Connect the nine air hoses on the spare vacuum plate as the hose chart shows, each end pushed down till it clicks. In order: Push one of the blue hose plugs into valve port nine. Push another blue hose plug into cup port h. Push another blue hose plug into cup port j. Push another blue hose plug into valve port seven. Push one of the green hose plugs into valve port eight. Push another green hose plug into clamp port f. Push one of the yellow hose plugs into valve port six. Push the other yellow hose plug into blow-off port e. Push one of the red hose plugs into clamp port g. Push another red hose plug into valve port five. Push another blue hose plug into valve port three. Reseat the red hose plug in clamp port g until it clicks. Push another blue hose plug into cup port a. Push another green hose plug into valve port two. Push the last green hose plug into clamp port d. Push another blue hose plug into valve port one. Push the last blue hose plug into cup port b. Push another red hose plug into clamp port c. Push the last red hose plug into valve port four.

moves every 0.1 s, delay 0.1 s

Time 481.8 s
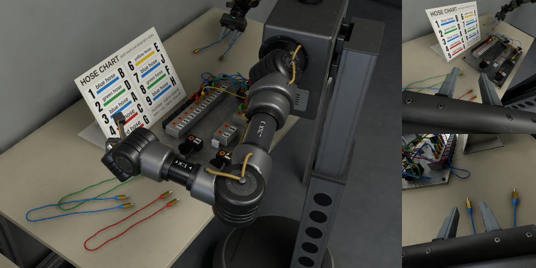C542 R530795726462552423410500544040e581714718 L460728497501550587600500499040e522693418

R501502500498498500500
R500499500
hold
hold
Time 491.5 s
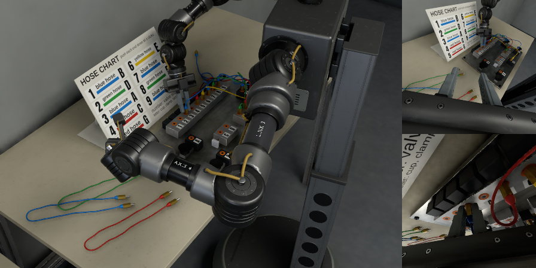C542 R490795609521587455590500543013e517706678 L460728497501550587600500499040e522692418

hold
hold
R501500500500500500510
R501500500500500500509
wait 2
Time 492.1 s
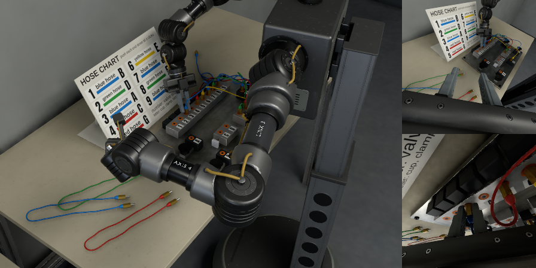C542 R490795609521587455590500543022e517706678 L460728497501550587600500499040e522692418

R499497502
R498492504
R496484508
R495474511
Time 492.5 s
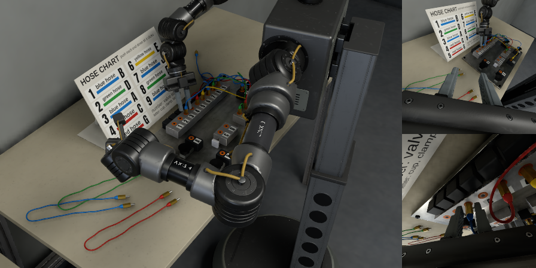C542 R490793610521587455590500543022e517705678 L460728497501550587600500499040e522692418

R495465512
R496458510
R497455507
R498456503
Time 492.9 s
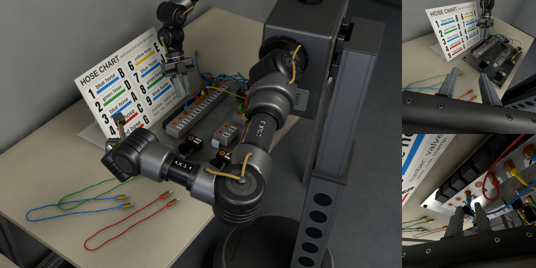C542 R488779615521587455591501542022e518697683 L460728497501550587600500499040e522692418

R499462501
R501472500
R501482500
R501492500
